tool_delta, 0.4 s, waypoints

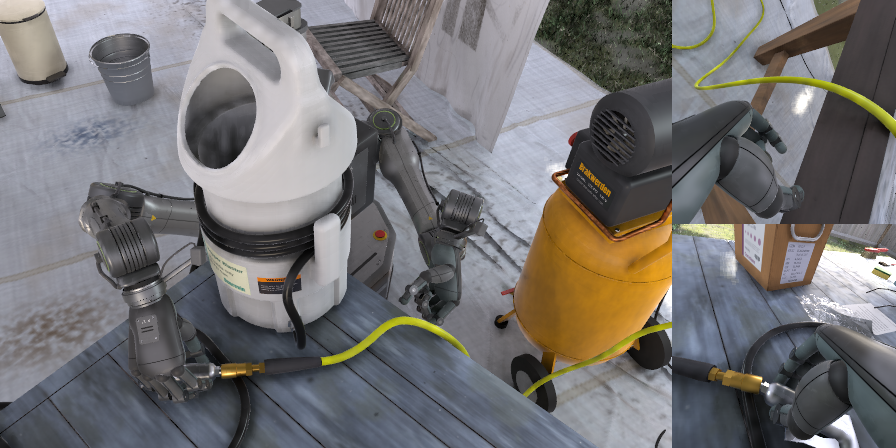R -220 856 478, 32 94 9, 5 8 -100, 23, tips 13 29 148, 25 70 149, 5 70 149, -15 70 144, -32 69 130. L 157 977 686, -78 10 -62, -43 -80 41, 31, tips 18 -22 148, 18 -90 149, 8 -52 89, -12 -48 78, -25 -47 71. Camera 1667, 0 72 69, 100 0 0

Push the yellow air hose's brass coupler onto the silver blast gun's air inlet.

R546535510502492470485t510545482i499480492m501491496r501495498l501497499 L500500500500500500501t500500500i500500500m500500500r500500500l500500500
